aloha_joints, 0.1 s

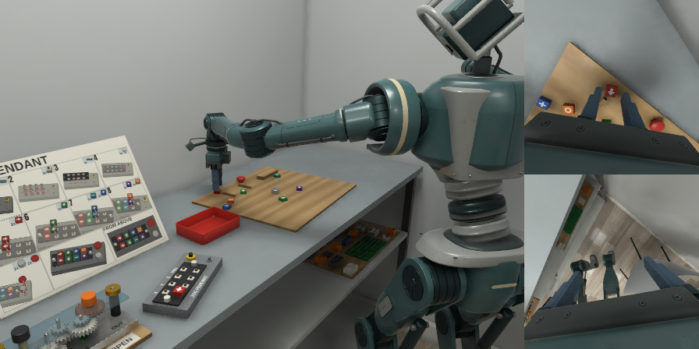R joints 74 52 -55 125 95 -114 71, 358 -212 205, 0 0 -100, 0 -100 0, 110. L joints 56 65 -51 56 -106 88 59, 466 591 39, 0 1 -100, 95 -30 0, 35. Torso joints 379. Base. Camera -919 695 549, 93 -17 -33, -18 -98 0
[0.974, 1.130, -0.896, 0.978, -1.845, 1.534, 1.031, 0.32, 1.299, 0.911, -0.964, 2.177, 1.656, -1.985, 1.232, 1.00, 0.379, 0.000, 0.000, 0.000]

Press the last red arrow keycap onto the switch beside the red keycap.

[0.968, 1.130, -0.896, 0.973, -1.844, 1.525, 1.027, 0.32, 1.299, 0.911, -0.964, 2.177, 1.656, -1.985, 1.232, 1.00, 0.379, 0.000, 0.000, 0.000]
